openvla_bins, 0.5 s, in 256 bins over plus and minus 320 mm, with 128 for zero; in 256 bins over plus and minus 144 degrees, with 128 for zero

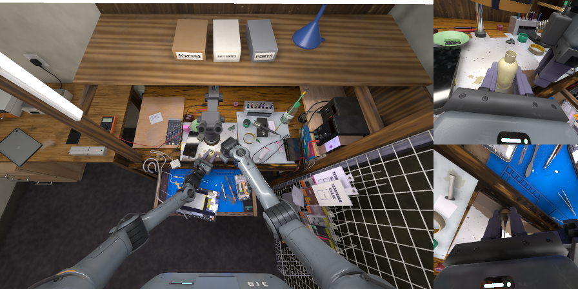R 61 84 943, 0 36 93, -69 67 -26, 22. L -27 52 940, 48 -69 54, 87 46 -18, 34. Base. Camera 1017, 0 -36 -93

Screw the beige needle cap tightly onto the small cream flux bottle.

145 140 98 128 116 98 0 147 149 114 128 128 128 1 128 128 128
